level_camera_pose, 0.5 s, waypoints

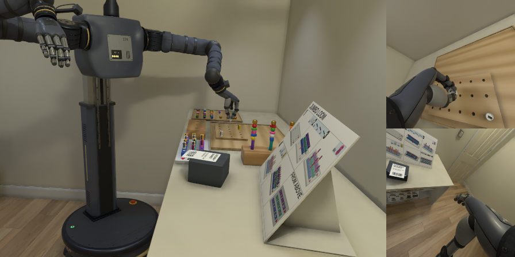R -395 59 881, 0 100 0, 59 0 -81, 96, tips 15 -30 113, 21 123 113, 4 124 114, -13 124 110, -29 118 91. L 198 308 1404, 1 100 0, -91 1 -42, 3, tips 15 -38 124, 24 -55 126, 7 -58 125, -10 -41 59, -21 -41 53. Base. Camera 410, 1 26 97, 100 -4 0
R401515470500600500559500419096t500500500i500500500m500500500r500500500l500500500 L549577601501600500409501458003t500500500i500500500m500500500r500500500l500500500 B500500500

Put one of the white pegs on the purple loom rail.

Rm500499500l500501499 L524576558502600500401502487000t501494498i499502499m500503498
